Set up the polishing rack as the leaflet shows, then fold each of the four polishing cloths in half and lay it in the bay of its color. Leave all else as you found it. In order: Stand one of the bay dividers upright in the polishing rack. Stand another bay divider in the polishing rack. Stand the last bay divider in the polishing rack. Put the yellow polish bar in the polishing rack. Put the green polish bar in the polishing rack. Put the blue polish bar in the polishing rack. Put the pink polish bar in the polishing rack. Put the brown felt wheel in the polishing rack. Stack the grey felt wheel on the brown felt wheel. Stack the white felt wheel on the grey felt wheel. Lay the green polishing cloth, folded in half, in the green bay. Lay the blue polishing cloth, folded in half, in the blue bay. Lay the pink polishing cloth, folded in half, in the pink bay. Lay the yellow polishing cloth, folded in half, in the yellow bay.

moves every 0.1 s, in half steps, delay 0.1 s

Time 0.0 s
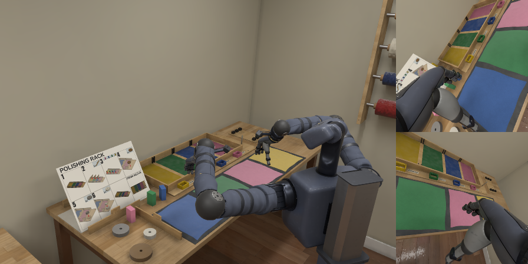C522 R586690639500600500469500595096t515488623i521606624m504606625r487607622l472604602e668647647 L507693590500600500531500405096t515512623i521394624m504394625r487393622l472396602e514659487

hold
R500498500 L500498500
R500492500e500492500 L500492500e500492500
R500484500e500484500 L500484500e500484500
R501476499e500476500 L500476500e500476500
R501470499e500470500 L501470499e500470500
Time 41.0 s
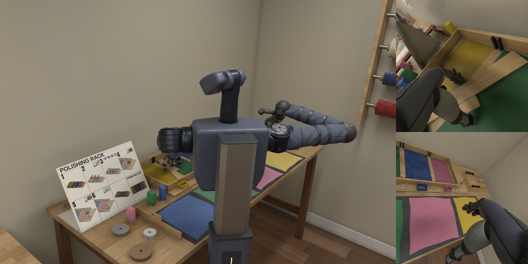C522 R601681686500600500486500599096t515488623i521606624m504606625r487607622l472604602e669644615 L471747714500600499585501552082t515502625i523405626m506404625r490460566l479461560e466680655

hold
hold
hold
L500502500
hold
hold
L500504500
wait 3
Lt500496500i500504500m500505500
hold
Li500504500
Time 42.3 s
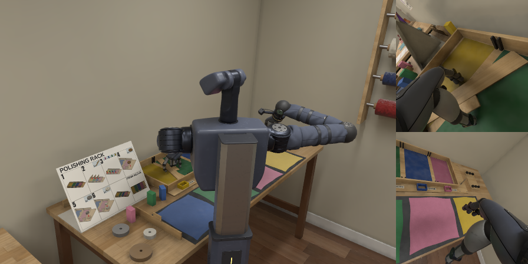C522 R601681686500600500487500599096t515488623i521606624m504606625r487607622l472604602e669644615 L471747714499600499585501552080t515501625i523407626m506405625r490460566l479461560e466680655

Lt500496500i500504500m500505500
Lt500496500i500504500m500505500
Lt500496500i500504500
Lt500495500i500504500m500505501
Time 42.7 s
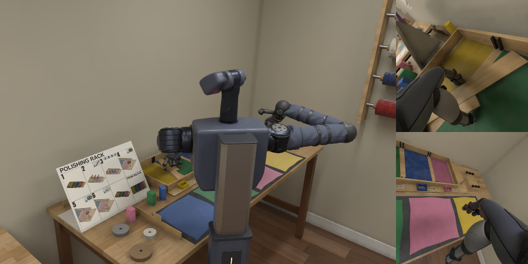C522 R601681686500600500487500599096t515488623i521606624m504606625r487607622l472604602e669644615 L471747714500600499585501552072t515498624i523412626m506410625r490460566l479461560e466680655

Li500504500m500505501
Lt500495500i500504500
Lt500495500i500504500m500505500
L501502501t499500500i501500500m500505500
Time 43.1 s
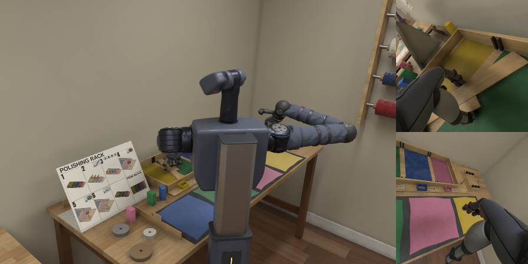C522 R601680686500600500486500599096t515488623i521606624m504606625r487607622l472604602e669644615 L471747714500600499585501552065t515494624i523416626m506412625r490460566l479461560e466680655

Lt500501500m500505500
Lt500501500m500505500
Lm500505500
Lm500501500
Lt500494500i499502500m500502500l500500499
Lt500488500i499505500m500504499r500500497l500500498
Lt501484500i499507500m500507499l501500497
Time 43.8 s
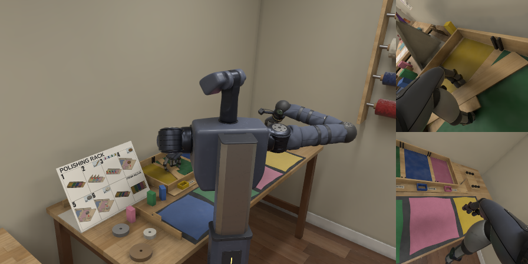C522 R601680686500600500487500599096t515488623i521606624m504606625r487607622l472604602e669644615 L471747714500600499585501552063t515494624i524416626m506416625r490460566l478461559e466680655

Lr500500497
Lt500492500i500505500m500506500r500500497l501499497
Lt500494500m500505500
Lr500499498
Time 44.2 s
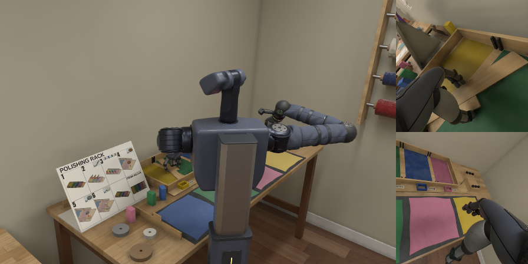C522 R601680686500600500487500599096t515488623i521606624m504606625r487607622l472604602e669644615 L471747714500600500585500552061t515492625i524416626m506417625r490460562l479460556e466680655

Li500504500m500505499l500499499
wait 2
L500500500
L500498500
L500494500
L499490499
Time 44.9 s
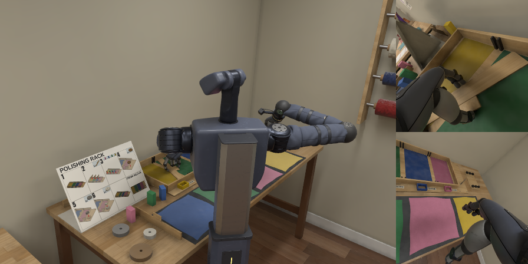C522 R601681686500600500487500599096t515488623i521606624m504606625r487607622l472604602e669644615 L471747714500600499585500552058t515491625i524418626m506419625r490459560l479459554e466680655

L499488499t500493500i500504500
L500488500t500493499i500505499m500504500
Lt500492499i500506499m500505500r500500499
L500500500t500498500i500503500m500502501r500501506l500502505
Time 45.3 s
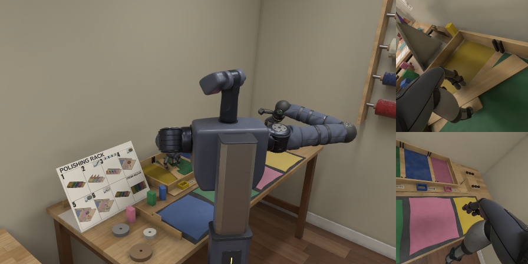C522 R601680686500600500487500599096t515488623i521606624m504606625r487607622l472604602e669644615 L471744714500600499585500552043t515482624i524424625m506424625r490459560l479459554e464679655

Lt500497500i500504500m500504500
Lt500497500i500504500m500504500
Lt500496500i500505500m500505500
Lt500496500i500504500m500504500
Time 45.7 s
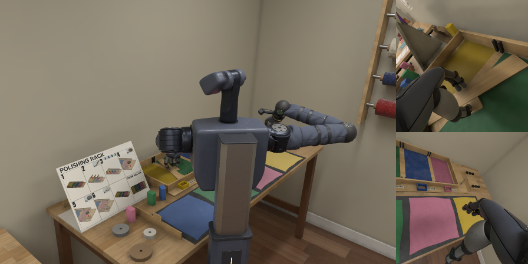C522 R601681686500600500487500599096t515488623i521606624m504606625r487607622l472604602e669644615 L471745714500600499585500552036t515479624i524428625m506428625r490460566l478461559e464679655

Lt500497500i500504500m500504500
Lt500497500i500504500m500505500
Lt500497500i500504500
Lt500496500i500504500m500504500
